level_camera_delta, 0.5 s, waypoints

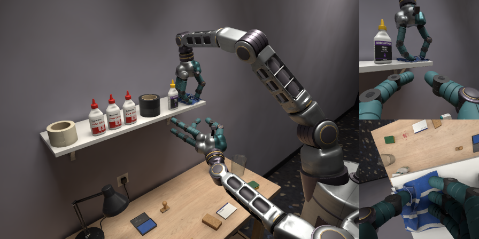R 74 497 1416, 14 99 7, -89 16 -43, 40, tips 0 -35 231, 37 33 234, 0 33 234, -37 34 234. L 125 550 1158, -13 -26 96, 99 0 13, 23, tips 0 27 232, 37 -164 207, 0 -24 234, -37 -164 207. Camera 2103, 0 42 91, 100 1 0

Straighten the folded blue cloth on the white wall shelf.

R503505501494500511501t500499500i500501500m500500499r500500499 L500500500500500500501t500500500i500500501m500500500r500500500
